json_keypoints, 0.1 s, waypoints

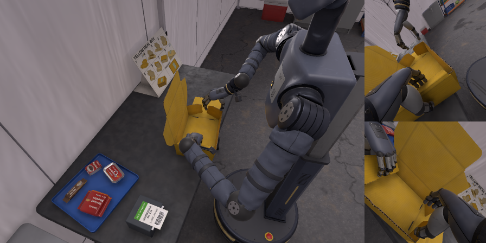R 357 -175 883, 11 -4 -99, 98 19 10, 64, tips 15 4 125, 21 83 125, 4 85 125, -13 84 122, -27 85 109. L 394 55 813, 0 -12 -99, 3 99 -12, 52, tips 14 -14 124, 21 -82 125, 4 -81 125, -12 -79 121, -28 -79 110. Base. Camera 272 733 1759, 19 -65 -73, -97 -25 -3
{"right": {"points": [344.2, -170.8, 1002.0, 316.2, -182.8, 878.5, 398.6, -167.2, 887.1], "thumb": [14.8, 4.4, 124.6], "index": [20.9, 82.7, 125.2], "middle": [3.8, 84.7, 125.3], "ring": [-12.6, 84.3, 121.9], "little": [-27.3, 85.1, 109.5]}, "left": {"points": [393.7, 69.3, 932.2, 395.3, 90.8, 808.8, 392.9, 19.3, 817.4], "thumb": [14.2, -14.4, 124.4], "index": [21.2, -82.1, 125.2], "middle": [4.1, -80.8, 125.0], "ring": [-12.1, -79.1, 121.2], "little": [-28.1, -78.5, 109.6]}, "base": [0.0, 0.0, 0.000]}

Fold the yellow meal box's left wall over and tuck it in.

{"right": {"points": [349.2, -180.7, 1007.5, 332.7, -198.9, 884.0, 402.0, -168.2, 893.9], "thumb": [15.0, 8.3, 124.4], "index": [20.9, 81.4, 125.3], "middle": [3.8, 82.6, 125.4], "ring": [-12.7, 82.5, 121.8], "little": [-27.5, 85.0, 109.4]}, "left": {"points": [394.7, 67.8, 932.2, 395.7, 90.3, 809.1, 393.4, 19.8, 816.7], "thumb": [14.2, -14.8, 124.3], "index": [21.5, -81.9, 125.2], "middle": [4.1, -79.0, 124.9], "ring": [-12.0, -79.3, 121.2], "little": [-28.0, -78.7, 109.6]}}
